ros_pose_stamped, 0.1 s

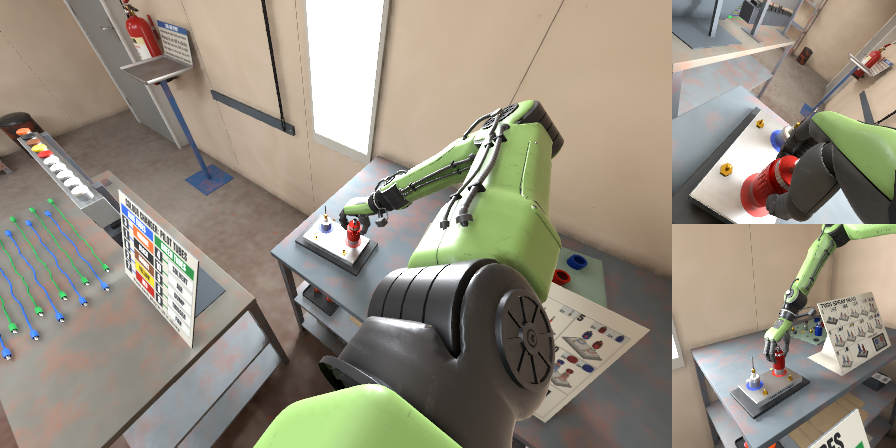R 372 -509 941, 0 0 -100, 99 11 0, 37, tips 15 20 124, 23 73 125, 6 72 126, -10 40 62. Base. Head -52 50. Camera 98 -62 1586, 39 -51 -77, -79 -61 0
pose: {position: {x: 0.3724, y: -0.5086, z: 0.9408}, orientation: {x: -0.667, y: -0.745, z: -0.001, w: 0.000}}
gripper: {position: 0.0373}
thumb: {thumb_x: 0.0147, thumb_y: 0.0201, thumb_z: 0.1242}
index: {index_x: 0.0234, index_y: 0.0725, index_z: 0.1251}
middle: {middle_x: 0.0060, middle_y: 0.0724, middle_z: 0.1256}
ring: {ring_x: -0.0097, ring_y: 0.0401, ring_z: 0.0623}
base: {forward: 0.0000, left: 0.0000, turn_left: 0.000}
head: {pan: -0.909, tilt: 0.873}

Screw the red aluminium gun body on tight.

pose: {position: {x: 0.3732, y: -0.5083, z: 0.9401}, orientation: {x: -0.687, y: -0.727, z: -0.001, w: 0.000}}
gripper: {position: 0.0222}
thumb: {thumb_x: 0.0168, thumb_y: 0.0388, thumb_z: 0.1202}
index: {index_x: 0.0227, index_y: 0.0625, index_z: 0.1240}
middle: {middle_x: 0.0059, middle_y: 0.0614, middle_z: 0.1226}
ring: {ring_x: -0.0097, ring_y: 0.0402, ring_z: 0.0595}
base: {forward: -0.0001, left: 0.0000, turn_left: 0.000}
